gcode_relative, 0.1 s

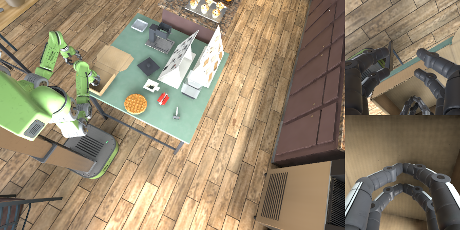R 469 42 787, 20 1 -98, -98 -3 -20, 0, tips 19 -4 146, 18 5 146, -18 5 146, -18 -5 146. L 518 237 870, 13 0 -99, 85 -52 11, 40, tips 18 28 147, 18 -28 147, -18 -28 147, -18 28 147. Base. Camera -22 -723 2064, 38 7 -92, 43 -89 11

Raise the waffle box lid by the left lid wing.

T1 G91 G1 X0.2 Y0.0 Z-2.2 A0.0 B0.0 C0.0 S0.4
T2 G91 G1 X11.0 Y7.3 Z-5.1 A0.3 B-0.5 C-2.2 S46.6
T2 M100 (thumb) 0.0 1.4 0.0
T2 M100 (index) 0.0 -1.7 0.0
T2 M100 (middle) 0.0 -1.8 0.0
T2 M100 (ring) 0.0 1.7 0.0
